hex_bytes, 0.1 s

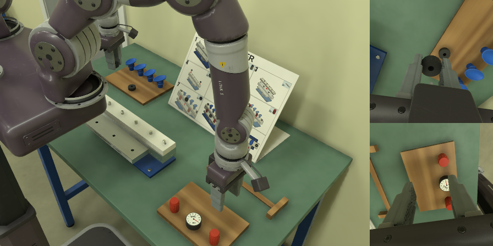R 94 665 510, 0 100 0, -70 0 -72, 50. L -256 691 1132, 0 100 1, 43 -1 90, 29. Base. Camera 838, 0 65 76, 100 0 0

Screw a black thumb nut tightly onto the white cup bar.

8008008008008008007817CB7377A68007FF75DC6E800800800
